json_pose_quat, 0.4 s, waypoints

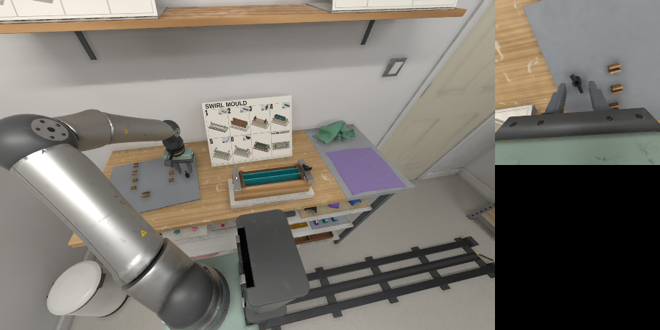R 109 -488 911, 0 0 -100, 100 -9 0, 38. Base. Head -100 48. Camera -81 72 1526, -12 -66 -74, -98 17 0
{"arm": {"position": [0.109, -0.488, 0.911], "rotation": [0.000, -0.738, -0.674, 0.001], "gripper": 0.038}, "base": [0.000, 0.000, 0.000], "head": [-1.745, 0.838]}

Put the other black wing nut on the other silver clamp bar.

{"arm": {"position": [0.109, -0.489, 0.883], "rotation": [-0.001, -0.739, -0.674, 0.001]}}
